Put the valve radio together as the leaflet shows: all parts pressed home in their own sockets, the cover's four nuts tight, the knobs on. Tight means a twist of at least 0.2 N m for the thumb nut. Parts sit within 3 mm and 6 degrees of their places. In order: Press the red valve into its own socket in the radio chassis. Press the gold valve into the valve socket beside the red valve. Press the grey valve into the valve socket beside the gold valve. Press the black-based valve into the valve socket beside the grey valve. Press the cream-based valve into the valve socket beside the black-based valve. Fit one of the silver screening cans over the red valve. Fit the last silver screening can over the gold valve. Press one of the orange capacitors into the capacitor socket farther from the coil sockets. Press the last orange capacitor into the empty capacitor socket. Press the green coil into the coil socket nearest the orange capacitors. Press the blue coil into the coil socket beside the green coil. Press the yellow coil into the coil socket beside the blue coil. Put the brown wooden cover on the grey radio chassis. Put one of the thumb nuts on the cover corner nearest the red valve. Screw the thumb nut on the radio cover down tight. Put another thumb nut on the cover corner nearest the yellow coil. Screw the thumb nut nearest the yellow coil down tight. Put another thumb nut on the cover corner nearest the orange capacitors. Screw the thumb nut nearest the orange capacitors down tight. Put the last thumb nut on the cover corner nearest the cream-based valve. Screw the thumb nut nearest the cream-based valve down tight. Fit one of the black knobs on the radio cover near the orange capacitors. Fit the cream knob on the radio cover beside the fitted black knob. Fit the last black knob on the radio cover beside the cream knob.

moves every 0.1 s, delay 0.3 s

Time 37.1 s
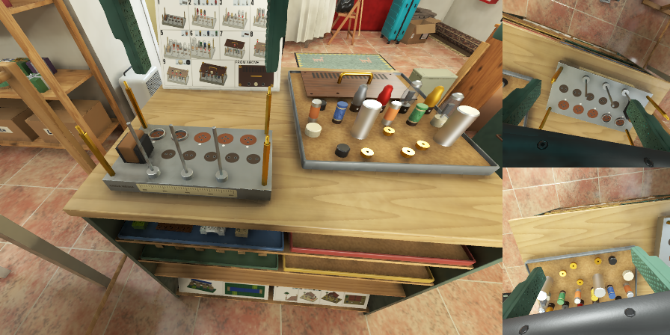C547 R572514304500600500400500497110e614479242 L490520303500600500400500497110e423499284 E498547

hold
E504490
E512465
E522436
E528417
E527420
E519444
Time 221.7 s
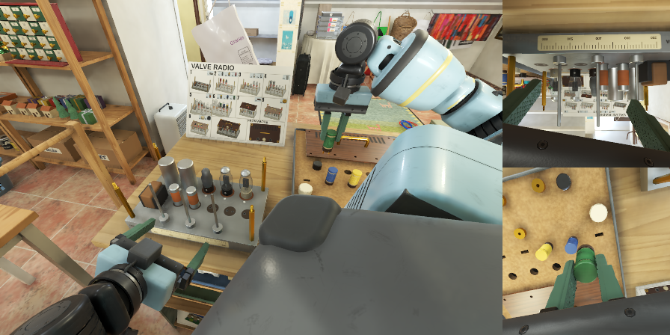C540 R548571365501600500402500519026e609545327 L464590308521545587408480533110e399557205 E445540

R449489496
R449490490e461486522
R449491485500501500500
R452494481e463484515
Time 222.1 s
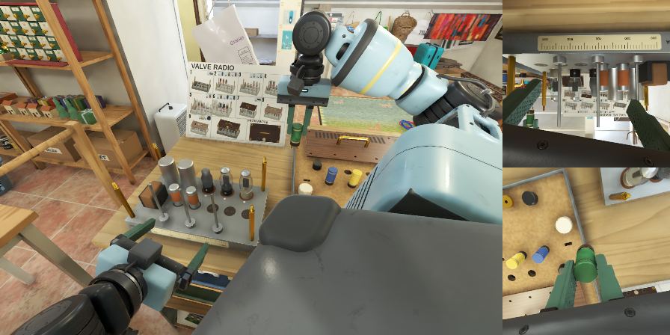C540 R526567366500600500402500519026e593542341 L464591308521545587408480533110e399557205 E445540

R455497477 Le499503501
R457497473e468482508
R459499469 Le498503501
R459495468e466479504
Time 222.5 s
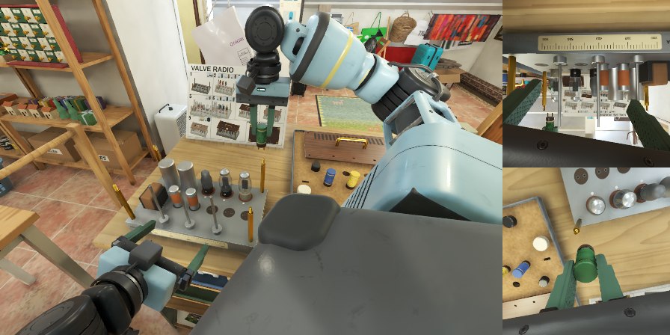C540 R503568362501600500402501520026e574540351 L463595308520545587407480532110e400561204 E445540

R461504469
R464505474
R472522477
R484530486
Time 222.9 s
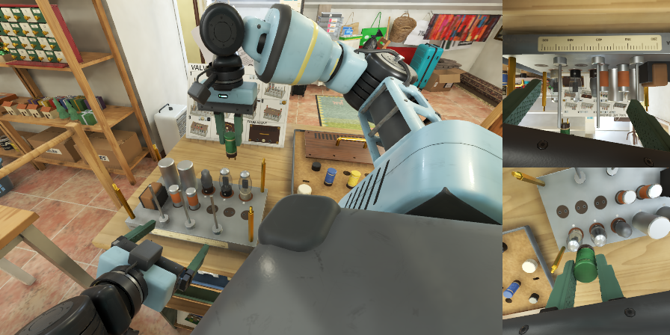C540 R486565348502600500402502520026e559531354 L463593308521546586408480533110e399558205 E445540

R494536494
R500537499
R501533500
R501528500
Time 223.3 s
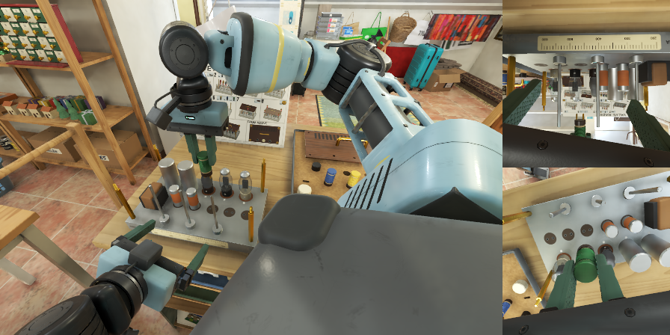C540 R473574339501600500402501520026e548531355 L463594308520545587408480532110e400560204 E445540

R500525500
R500520500
R500516500e500500500
R499512500
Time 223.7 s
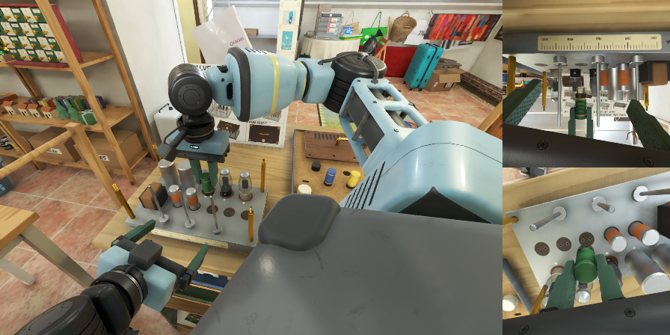C540 R473588339501600500402501520026e548535356 L463594308520545587408480532110e400560204 E445540

R499509500e499496500
R500506500
hold
hold
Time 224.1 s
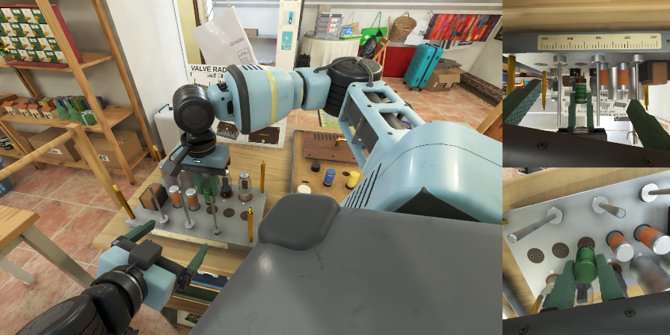C540 R473596339500600500402500520026e548537356 L463595308520545587408480532110e400561204 E445540

hold
hold
hold
hold
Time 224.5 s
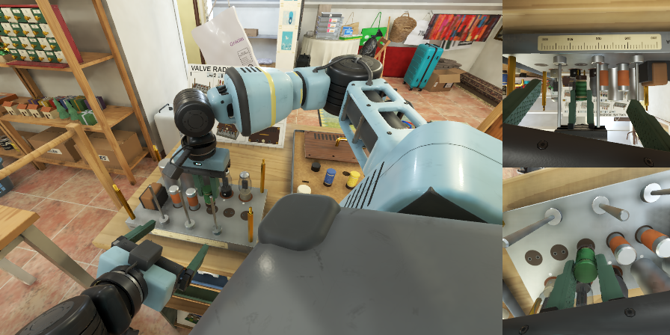C540 R473598339501600500402501520026e548536356 L463595308520545587408480532110e400561204 E445540

hold
R500502500
R500503501e500497500
R500504501500501500500
R500504501e500495499
R501504500 Le500501500
Re501498500
hold
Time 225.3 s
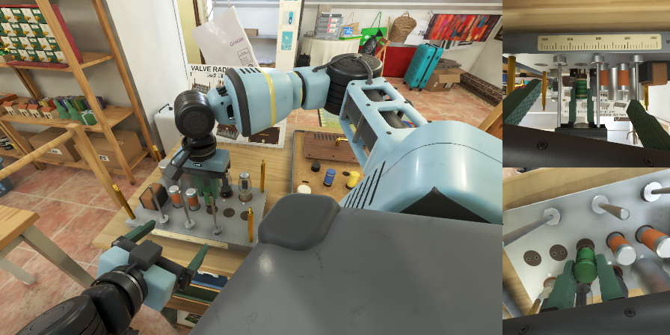C540 R473599339500600500402500520026e548536356 L463595308520545587408480532110e400561204 E445540

hold
hold
hold
hold
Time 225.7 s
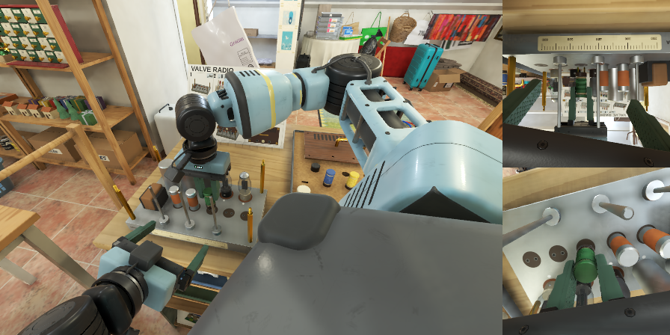C540 R473600339500600500402500521026e548535356 L463595309520545587408479532110e400561204 E445540

R499500500
R499501500
R500503501
R500504501
R500504501
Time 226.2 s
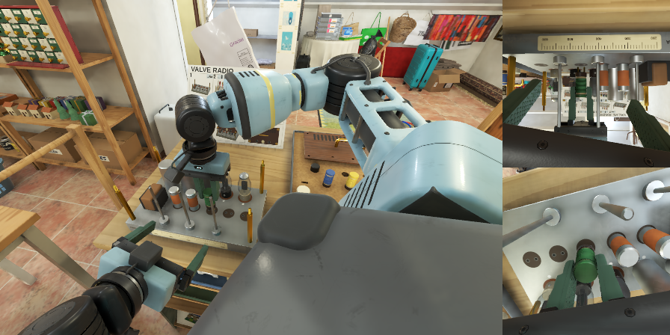C540 R473601339500600500402500520026e547536356 L463596309520545587408480532110e400562204 E445540

R500503501
R500503501
R500504501
R499505502
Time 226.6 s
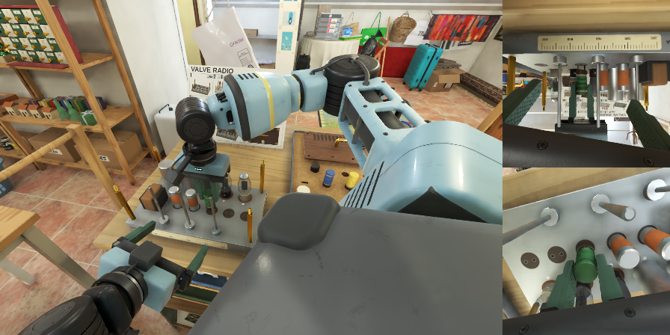C540 R473602340501600500402501521026e547536356 L462596309520545587408480532110e400562204 E445540

R499504502
hold
hold
hold
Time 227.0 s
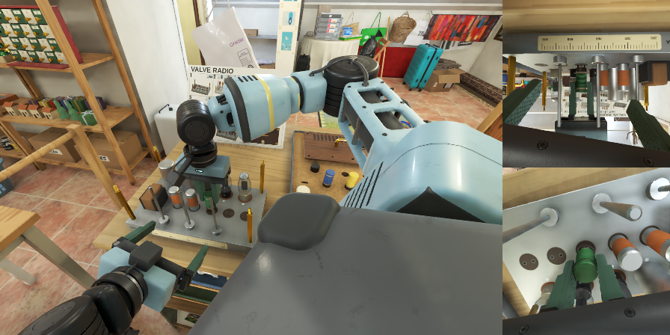C540 R473604340501600499402501520026e547537356 L462596309520545587408480532110e400562204 E445540

R499502501
R499504501
R499505501
R499505501
R499505501
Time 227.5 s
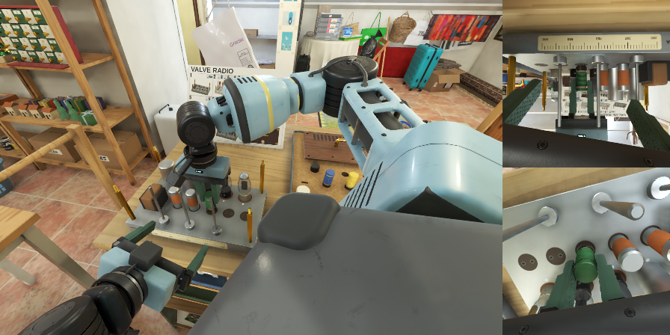C540 R473604340501600499402501520026e547537356 L462596309520545587408480532110e400562204 E445540

R499506501
R499507501
hold
R499508501
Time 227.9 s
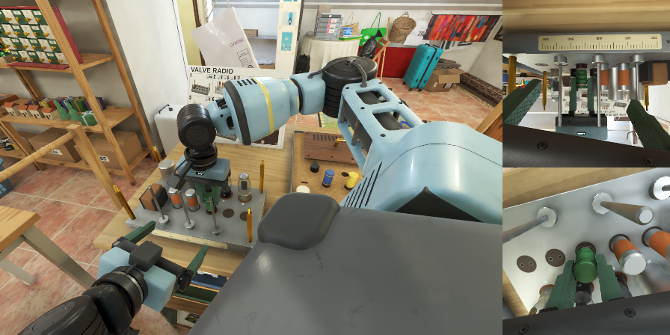C540 R473605340501600500402501520026e546537357 L462596309520545587408480532110e400562205 E445540

hold
R499508502
hold
hold
hold
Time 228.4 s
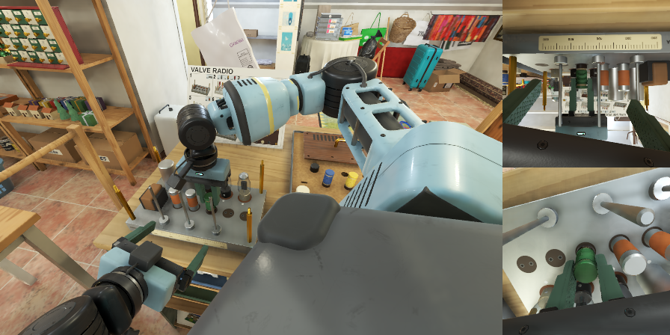C540 R472605340500600500402500520026e546537357 L462596309520545587408480532110e399562205 E445540

R499502501
R500504502500500500514
R500504502500500500511e500497500
hold
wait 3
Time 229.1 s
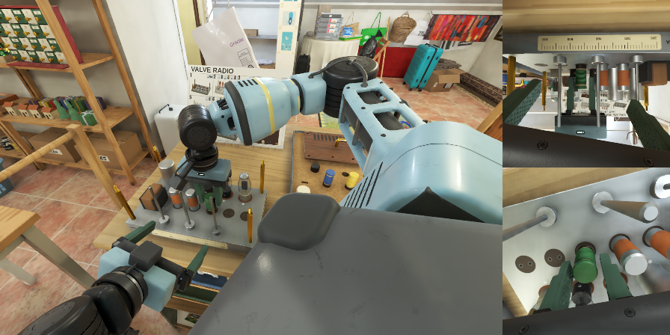C540 R473606340500600500402500520037e547537356 L463596309520545587408480532110e400562204 E445540

hold
R500490500e503503500 Le498503502
R500478500
R500470500
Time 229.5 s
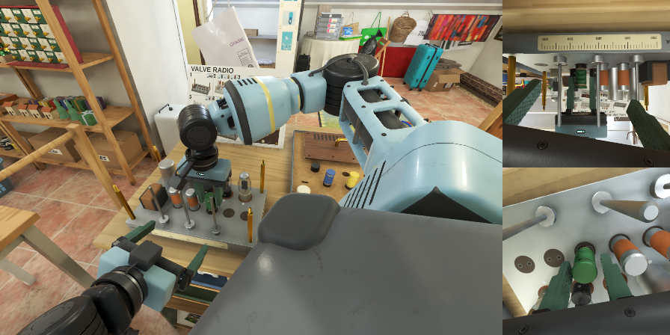C540 R473606340500600500402500520037e547536356 L463595309520545587408480532110e400561204 E445540

R499464500
R501461500
R503457502e505488497
R511457507
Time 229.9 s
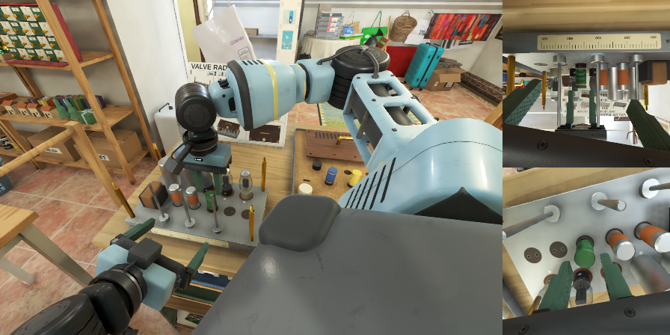C540 R474591339500600500402500521037e549530354 L463591308521545587408480533110e399557204 E445540

R520462513500500500509
R531475520500499500500
R539490525
R542497529
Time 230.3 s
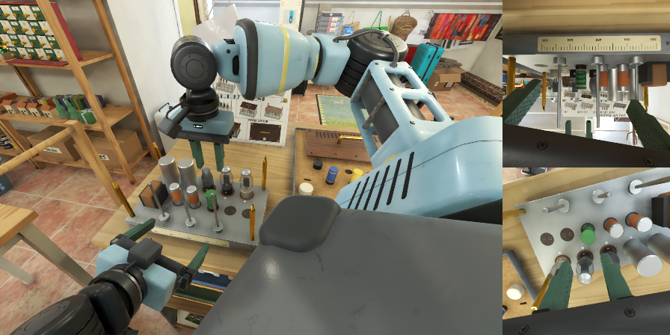C540 R478572341500600500402500521037e553524353 L464590308521545587408480533110e399557204 E445540

R542499529
R544499526
R546499522
R549500518500499500500
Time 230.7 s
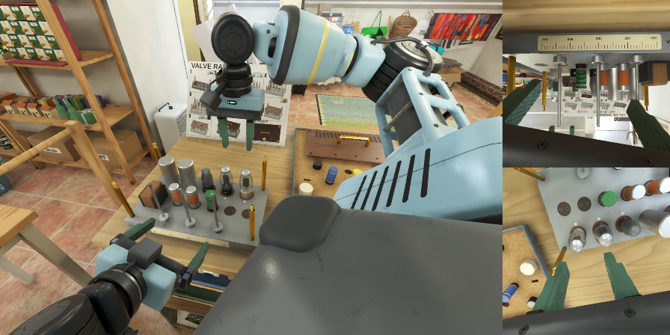C540 R494572357500600500402500520046e567531356 L464594313521545587408480533110e399560210 E445540

R551501515
R552502512501499499500e534525482
R551503508
R548504506e530517478
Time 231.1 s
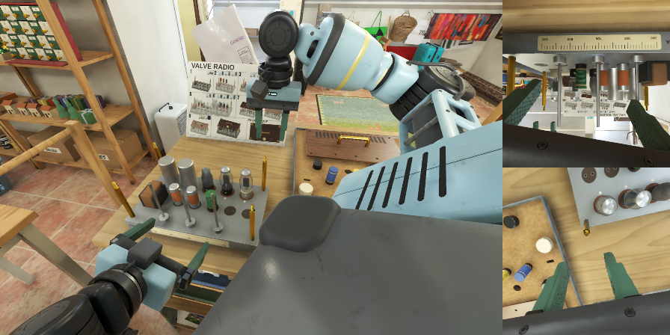C540 R514567361499600499402499519046e584537346 L464590308521545587408480533110e399557204 E445540

R546505506e530509476 Le499503501
R546505506e530503474
R551506506500499499500e531504470
R547508505
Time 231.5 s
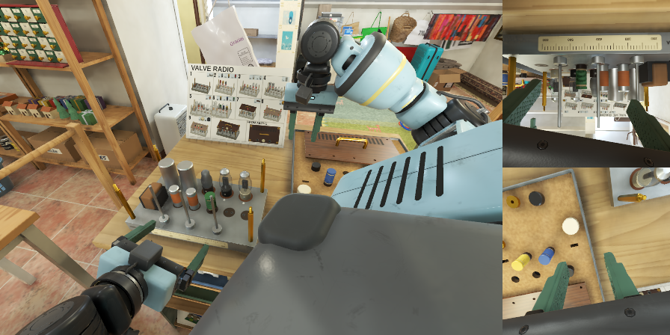C540 R534573366500600500402499518046e596552339 L463594308520545587408480532110e400561204 E445540

R537520504e522507474
R526525504
R516527503
R508525502
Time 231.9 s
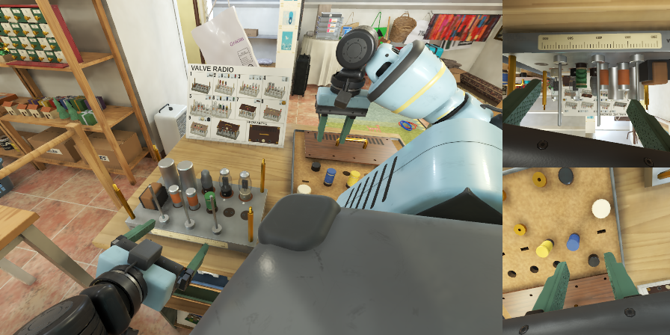C540 R553577368500600500401500517046e609554328 L463594308520545587408480532110e400560204 E445540

R503523501
R501518500
R500514499
R500508500
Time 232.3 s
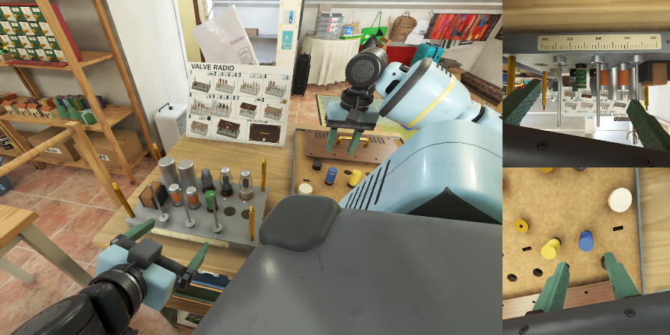C540 R561585368500600500402500518046e615553319 L463591308521545587408480533110e399557204 E445540

R500504500
hold
hold
R499505500
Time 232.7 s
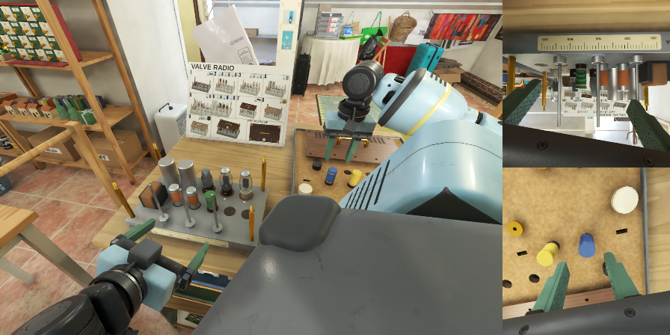C540 R561590368501600500402501518046e616554317 L463591308521545587408480533110e399557204 E445540

R499511501
R500515501
R500516501
R499516499e502498497
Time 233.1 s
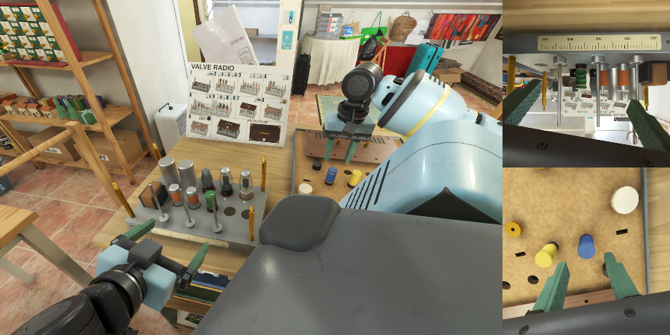C540 R561591368500600500402500518046e616554317 L464591308521545587408480533110e399557205 E445540

R498516499
R498516499
R499517499
R499513500
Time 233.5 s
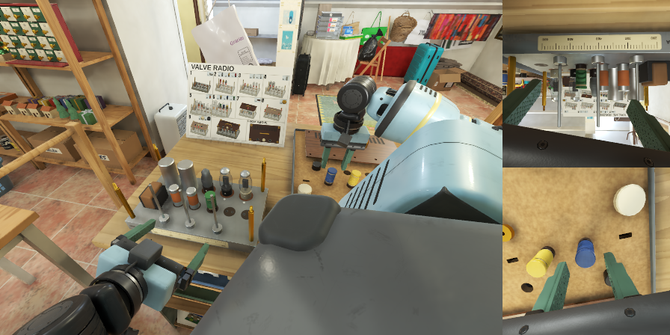C540 R560599368500600500402500518046e616555316 L463591308521545587408480533110e399558205 E445540

R500510500
R500505499
R500502499
hold
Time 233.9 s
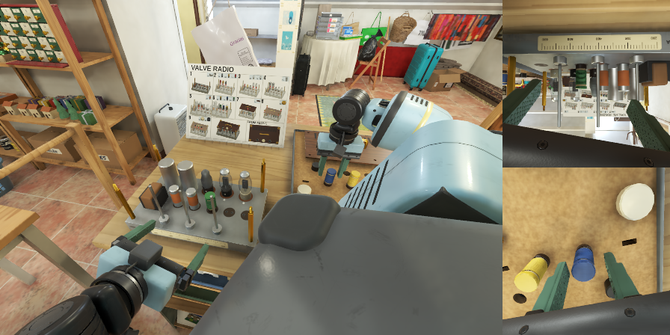C540 R559608369501600500401501517046e616558317 L463595308520545587408480532110e400561204 E445540

R500500500500500500493
hold
R500500500500500500493
R500500500500500501493
hold
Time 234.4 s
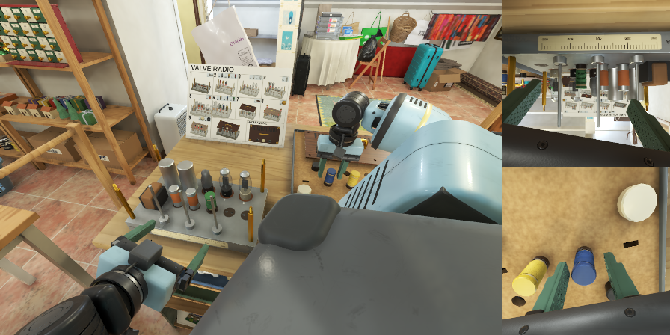C540 R559609369501600500401501517045e616558317 L463594308520545587408480532110e400560204 E445540

R500500500500500500493
hold
R499500500500500500493
hold
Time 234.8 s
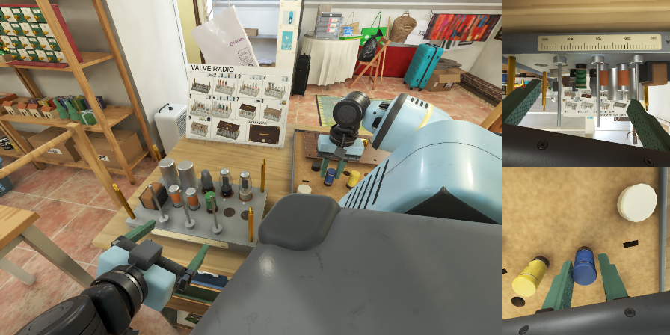C540 R559609369500600500401500517032e616558317 L463594308520545587408480532110e400560204 E445540

hold
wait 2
R500494500
R501488500
R500484500
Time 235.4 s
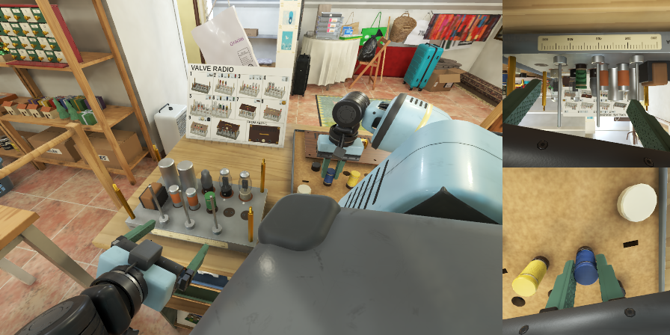C540 R559609369500600500401500517026e616558317 L463595308520545587408480532110e400560204 E445540

R500482500
R500478500
R500474500
R501469501
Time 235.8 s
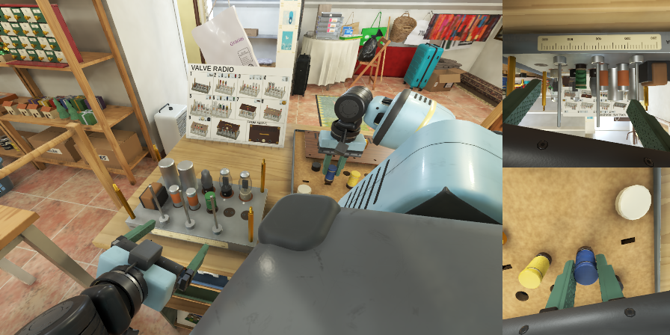C540 R559605369500600500401500517026e616558317 L463594308520545587408480532110e400560204 E445540

R501465501
R495463500
R486462499
R475465497e484486524
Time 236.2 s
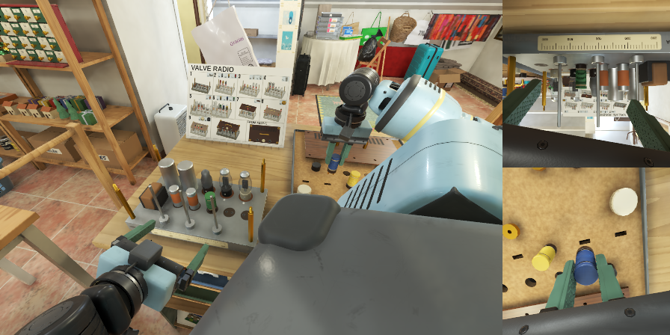C540 R559594369500600500401500517026e615558319 L463595308520545587408480532110e400560204 E445540

R464470495
R456479494
R451484493500501500500
R450488490
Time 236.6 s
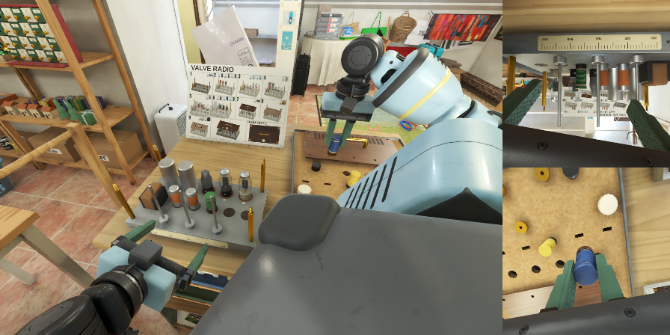C540 R554578369500600500401500517026e610554326 L463594308520545587408480532110e400561204 E445540

R452488488
R454490484
R456491480500501500500
R456494477
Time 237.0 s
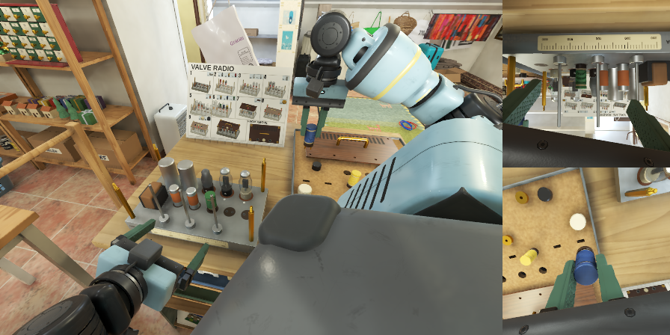C540 R534567364500600500402500519026e598545337 L463591308521545587408480533110e399558204 E445540

R456497476
R458499473
R459499471499501501500
R460500471
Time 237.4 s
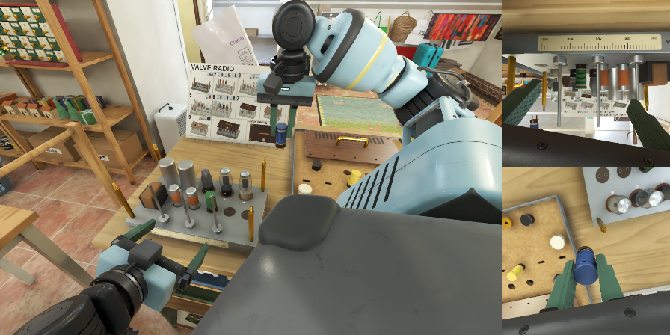C540 R515563356501600501402501520026e585539346 L463591308521545587408480533110e399558205 E445540

R461503472
R466514476
R473526482
R485533490
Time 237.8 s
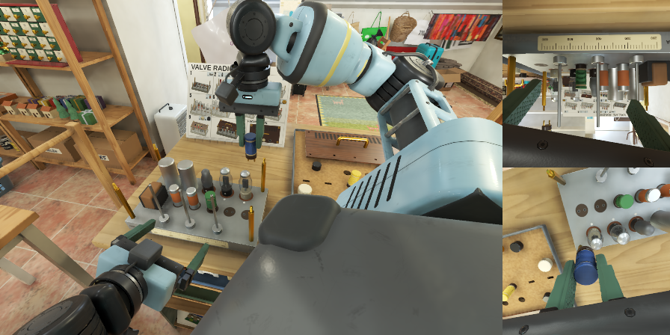C540 R497563344501600500402501521026e570532351 L463591308521545587408480533110e399558205 E445540

R494535497e499504501
R500534501
R501531501
R501528500500501500500
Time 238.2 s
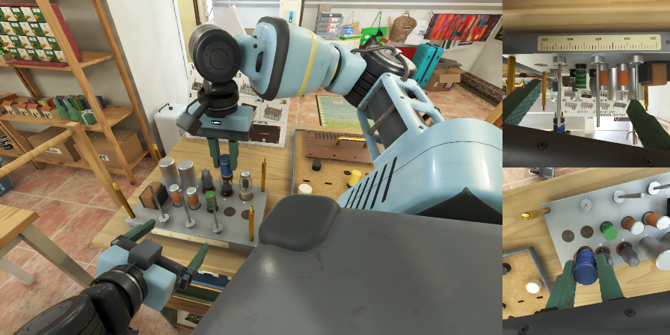C540 R486572336501600500402501521026e559531354 L463591308521545587408480533110e399558205 E445540

R500522500
R500519500
R500517500
R500513500
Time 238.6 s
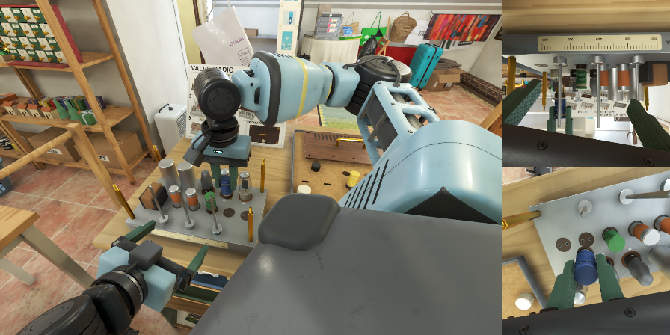C540 R485589337500600500402500520026e560537355 L463595308520545587408480532110e400561204 E445540

R500508500e500497500
R500503500
R500501500
hold
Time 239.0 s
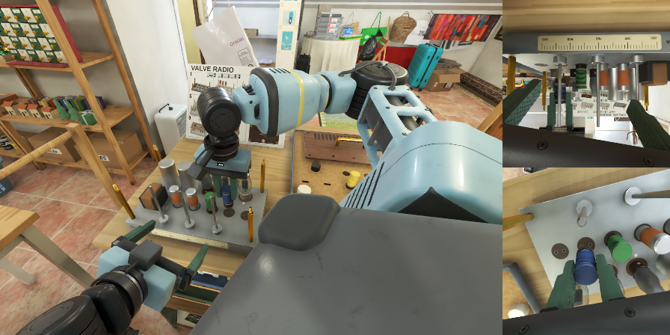C540 R485597337500600500402500521026e560539355 L463595308520545587408480532110e400561204 E445540

hold
hold
R500500500
R500502500
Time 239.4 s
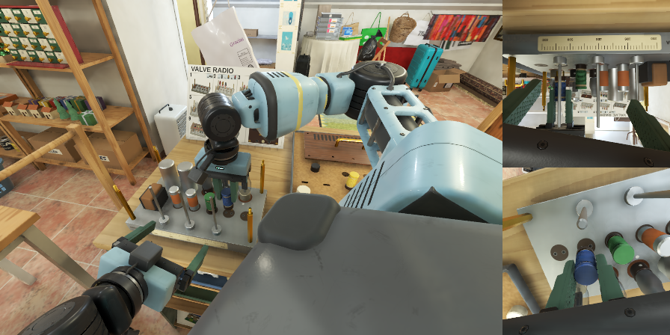C540 R484599337500600500402500521026e559539355 L463596309520545587408480532110e400561204 E445540

R500503500500500501500
R500503500
R500503500501500501500
R499503500
R499502500500500501500
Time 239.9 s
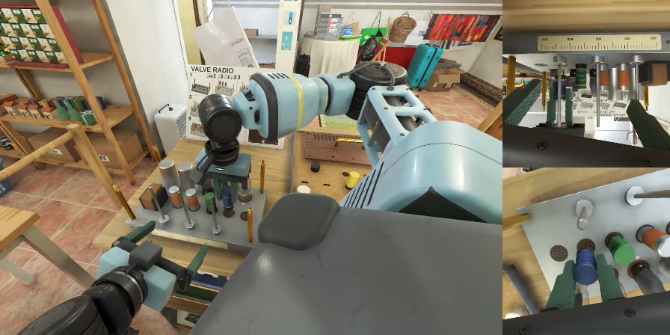C540 R484599337499600500402499521026e560539355 L463596309520545587408480532110e400561204 E445540

hold
hold
hold
hold
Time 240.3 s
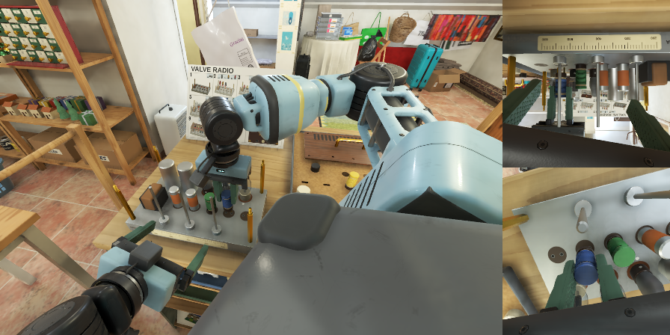C540 R484601337498600500402498521026e560539355 L463596309520545587408480532110e400561204 E445540

hold
R501501500
R501502500
R500503500
R500503500
R501503500
R501503500
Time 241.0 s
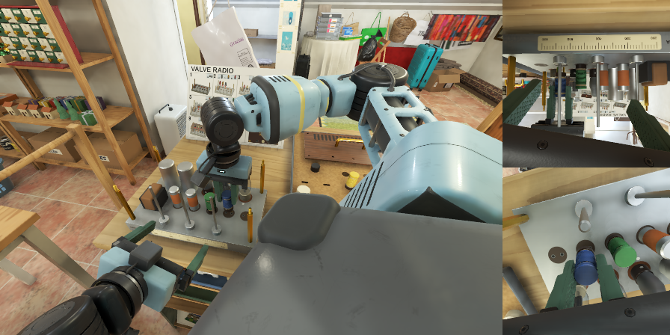C540 R484601337498600500402498521026e560539355 L463596309520545587408480532110e400561204 E445540

R500503500
R499503500
R500504500
R500504500
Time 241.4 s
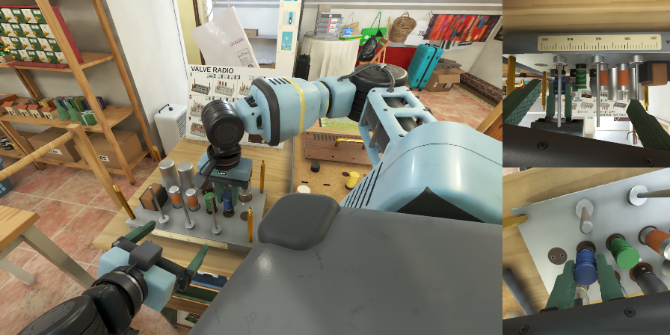C540 R485602337498600500402498521026e560540355 L463596309520545587408480532110e400561204 E445540

hold
R500501500
hold
hold
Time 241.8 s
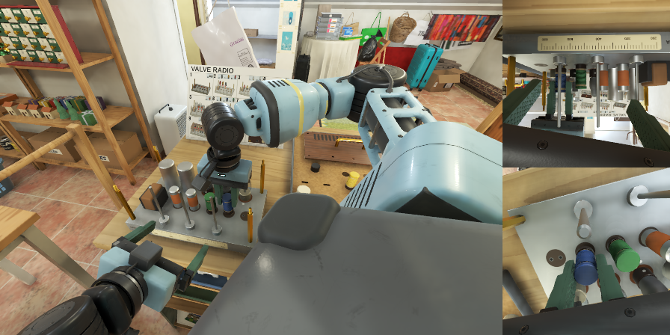C540 R484604337498600500402498521026e560540355 L463596309520545587408480532110e400561204 E445540

hold
R500502500
R500504500
R500506500
R500507500
R500508500
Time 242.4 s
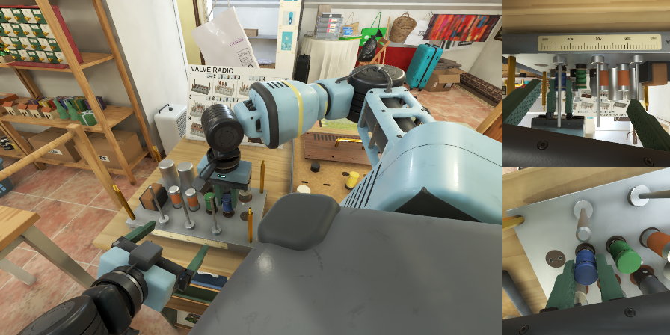C540 R484604337498600500402498521026e560540355 L463596309520545587408480532110e400561204 E445540

R500508501
hold
hold
hold
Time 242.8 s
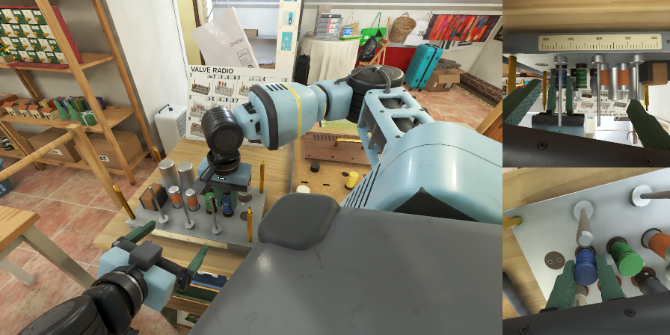C540 R484606337498600500402498521026e559540356 L463596309520545587408480532110e400561205 E445540

hold
R500507501
hold
hold
hold
R500502500
R500503500500500500514
R500504500500500500511
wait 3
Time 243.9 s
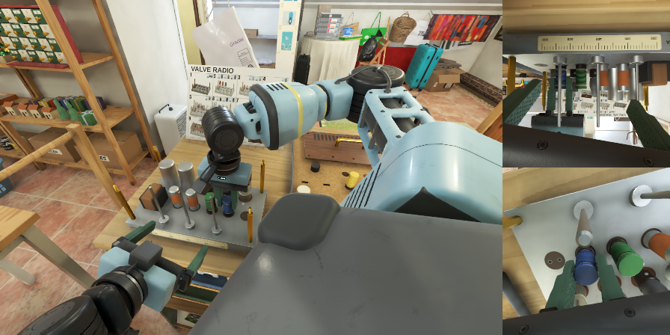C540 R484606337498600500402498521033e560540355 L463596309520545587408480532110e400561204 E445540

hold
R499488499e500503500 Le498503502
R499476499
R500469499
R499464500
